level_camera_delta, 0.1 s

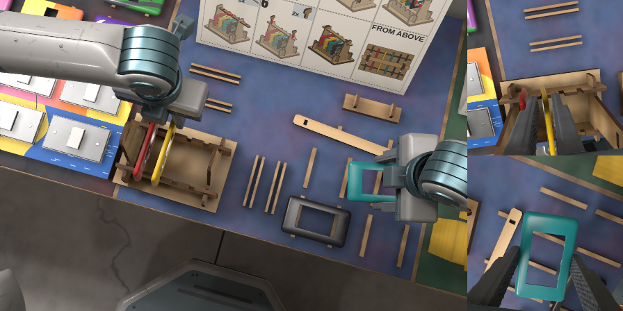R 276 923 149, -7 99 11, -5 11 -99, 69. L -87 881 252, 2 100 0, 96 -2 -28, 18. Base. Camera 1001, 2 98 21, 100 -2 0

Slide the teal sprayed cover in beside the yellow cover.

R438469506518465511490 L515467496496500486508 B500500500
